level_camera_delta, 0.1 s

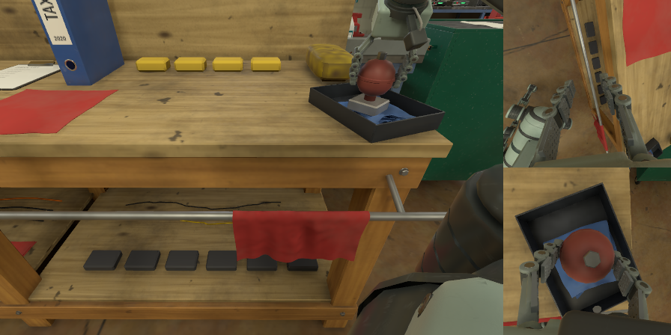R 279 163 579, 10 91 41, 97 0 -25, 78. L -484 60 253, 0 94 34, 1 -34 94, 44. Camera 1107, 0 58 82, 100 0 0

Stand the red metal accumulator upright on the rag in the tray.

R499500498500500500486 L500500499500500500500
